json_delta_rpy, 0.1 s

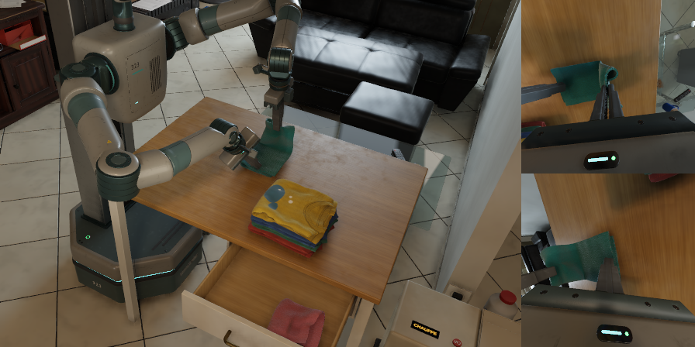R 566 -9 783, 16 62 -77, -35 -70 -63, 0. L 572 125 866, 0 15 -99, -1 99 15, 4. Base. Camera 1074 -1150 1728, -31 72 -62, 89 45 7

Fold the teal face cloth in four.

{"left": {"position": {"x": -0.1, "y": -1.4, "z": 0.0}, "grip": 0.00}}
